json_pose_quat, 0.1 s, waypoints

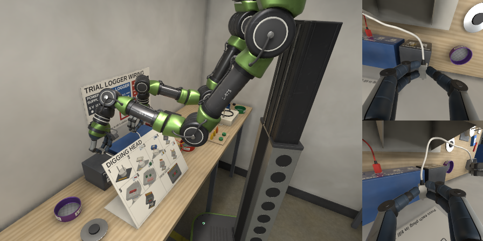R 581 -23 228, 25 51 -82, 24 79 57, 10, tips 0 -14 144, 12 13 146, -12 13 145. L 646 189 241, 14 -17 -97, 36 93 -11, 10, tips 0 14 144, 12 -12 146, -12 -12 146. Base. Camera 239 844 766, 10 -88 -47, -99 -13 4
{"right": {"position": [0.581, -0.023, 0.228], "rotation": [0.084, 0.153, 0.942, 0.287], "gripper": 0.010, "thumb": [0.000, -0.014, 0.144], "index": [0.012, 0.013, 0.146], "middle": [-0.012, 0.013, 0.145]}, "left": {"position": [0.646, 0.189, 0.241], "rotation": [0.086, 0.176, 0.978, -0.074], "gripper": 0.010, "thumb": [0.000, 0.014, 0.144], "index": [0.012, -0.012, 0.146], "middle": [-0.012, -0.012, 0.146]}, "base": [0.000, 0.000, 0.000]}

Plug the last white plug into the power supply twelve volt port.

{"right": {"position": [0.558, 0.006, 0.172], "rotation": [-0.057, 0.108, 0.948, 0.296], "gripper": 0.000, "thumb": [0.000, 0.013, 0.129], "index": [0.012, -0.010, 0.135], "middle": [-0.012, -0.008, 0.135]}, "left": {"position": [0.624, 0.171, 0.187], "rotation": [-0.116, 0.281, 0.949, -0.082], "gripper": 0.000, "thumb": [0.000, -0.006, 0.134], "index": [0.012, 0.007, 0.137], "middle": [-0.012, 0.005, 0.138]}}
